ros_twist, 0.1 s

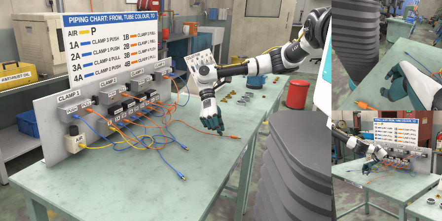R 232 -411 59, -46 13 -88, 27 96 0, 14, tips 15 27 124, 15 67 126, 6 44 74, -10 40 66, -21 39 59. Base. Camera 353 537 528, 10 -92 -38, -99 -11 1

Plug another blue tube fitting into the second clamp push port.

twist: {linear: {x: -0.113, y: -0.089, z: -0.030}, angular: {x: 0.00, y: 0.00, z: 0.00}}
gripper: {position: 0.014}
thumb: {thumb_x: 0.000, thumb_y: 0.000, thumb_z: 0.000}
index: {index_x: 0.000, index_y: 0.000, index_z: 0.000}
middle: {middle_x: 0.000, middle_y: 0.000, middle_z: 0.000}
ring: {ring_x: 0.000, ring_y: 0.000, ring_z: 0.000}
little: {little_x: 0.000, little_y: 0.000, little_z: 0.000}
cmd_vel: {linear: {x: 0.000, y: 0.000}, angular: {z: 0.00}}
